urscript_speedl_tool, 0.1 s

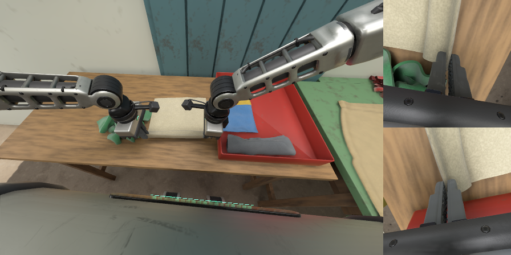R 55 417 232, -10 99 3, 5 -3 100, 4. L -175 417 231, 11 99 2, -5 2 -100, 6. Base. Head 5 58. Camera 1270, 0 85 53, 100 0 0

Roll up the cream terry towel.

speedl(in_tool([0.006, 0.084, -0.047, 0.65, 0.01, 0.04]), a=5) # right
rq_move(254) # right
speedl(in_tool([0.008, -0.088, -0.044, -0.66, 0.00, -0.04]), a=5) # left
rq_move(238) # left
set_base([0.000, 0.000, 0.00])
set_head([0.00, 0.00])
